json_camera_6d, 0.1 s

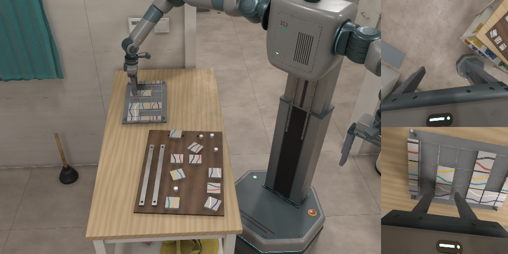R -300 -205 2097, 0 76 65, 5 65 -76, 66. L 484 126 1059, 0 76 65, -73 -44 52, 128. Base. Camera 1262, 0 -76 -65
{"right": {"position": [-0.300, -0.205, 2.097], "rotation": [0.999, -0.036, 0.037, 0.052, 0.650, -0.758], "gripper": 0.066}, "left": {"position": [0.484, 0.126, 1.059], "rotation": [-0.680, 0.479, -0.555, -0.733, -0.439, 0.519], "gripper": 0.128}, "base": [0.000, 0.000, 0.000]}

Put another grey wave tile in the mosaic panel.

{"right": {"position": [-0.279, -0.187, 2.056], "rotation": [0.999, -0.033, 0.031, 0.045, 0.647, -0.761], "gripper": 0.066}, "left": {"position": [0.484, 0.126, 1.059], "rotation": [-0.680, 0.480, -0.555, -0.733, -0.440, 0.518], "gripper": 0.128}, "base": [0.000, 0.000, 0.000]}
